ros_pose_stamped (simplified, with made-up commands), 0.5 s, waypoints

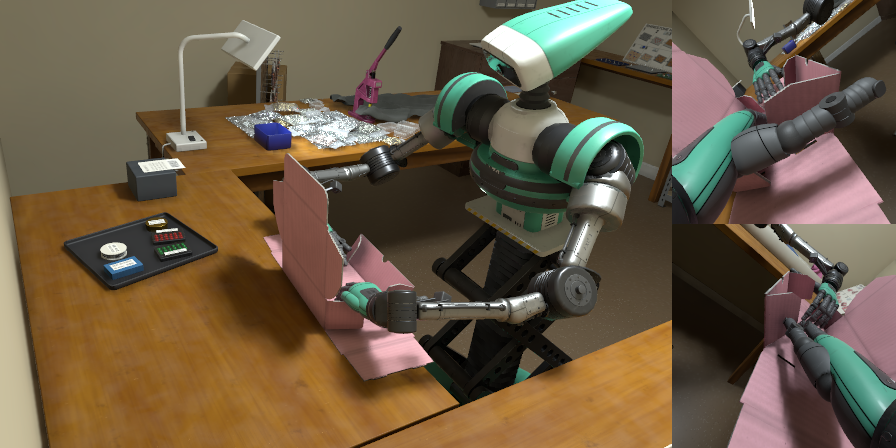R 505 -124 804, 1 28 -96, 5 96 28, 29, tips 55 104 74, 27 143 96, 4 153 102, -18 143 101, -39 121 88. L 542 121 818, -6 -36 -93, 7 93 -36, 63, tips 123 -19 41, 22 -95 126, 7 -98 125, -13 -97 122, -33 -90 109. Base. Camera 1093 914 1525, -45 -77 -46, -88 47 8
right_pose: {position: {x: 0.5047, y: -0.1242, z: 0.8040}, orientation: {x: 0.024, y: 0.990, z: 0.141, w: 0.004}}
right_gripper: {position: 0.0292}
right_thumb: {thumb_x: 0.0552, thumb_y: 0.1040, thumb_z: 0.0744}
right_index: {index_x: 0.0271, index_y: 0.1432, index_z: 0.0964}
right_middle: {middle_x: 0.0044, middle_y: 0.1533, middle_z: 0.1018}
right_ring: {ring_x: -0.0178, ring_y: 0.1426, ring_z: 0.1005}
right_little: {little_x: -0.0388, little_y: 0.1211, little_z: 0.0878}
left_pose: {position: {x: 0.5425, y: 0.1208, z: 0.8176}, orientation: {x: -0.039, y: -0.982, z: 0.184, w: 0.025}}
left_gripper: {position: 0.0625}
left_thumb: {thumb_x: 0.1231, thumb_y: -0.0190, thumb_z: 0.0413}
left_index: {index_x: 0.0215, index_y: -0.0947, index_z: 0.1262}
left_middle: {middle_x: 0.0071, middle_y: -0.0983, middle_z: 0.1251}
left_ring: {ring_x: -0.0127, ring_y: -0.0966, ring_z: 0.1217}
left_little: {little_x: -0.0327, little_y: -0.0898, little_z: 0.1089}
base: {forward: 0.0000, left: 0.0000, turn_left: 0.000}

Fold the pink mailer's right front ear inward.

right_pose: {position: {x: 0.4690, y: -0.2238, z: 0.8160}, orientation: {x: 0.097, y: 0.986, z: 0.132, w: 0.012}}
right_gripper: {position: 0.0296}
right_thumb: {thumb_x: 0.0558, thumb_y: 0.1037, thumb_z: 0.0740}
right_index: {index_x: 0.0269, index_y: 0.1433, index_z: 0.0971}
right_middle: {middle_x: 0.0039, middle_y: 0.1533, middle_z: 0.1018}
right_ring: {ring_x: -0.0177, ring_y: 0.1460, ring_z: 0.0963}
right_little: {little_x: -0.0390, little_y: 0.1201, little_z: 0.0877}
left_pose: {position: {x: 0.5397, y: 0.1221, z: 0.8032}, orientation: {x: -0.040, y: -0.984, z: 0.168, w: 0.043}}
left_gripper: {position: 0.0477}
left_thumb: {thumb_x: 0.1231, thumb_y: -0.0194, thumb_z: 0.0415}
left_index: {index_x: 0.0216, index_y: -0.0934, index_z: 0.1263}
left_middle: {middle_x: 0.0083, middle_y: -0.0876, middle_z: 0.1259}
left_ring: {ring_x: -0.0127, ring_y: -0.0967, ring_z: 0.1217}
left_little: {little_x: -0.0327, little_y: -0.0913, little_z: 0.1081}
base: {forward: -0.0001, left: 0.0000, turn_left: 0.000}
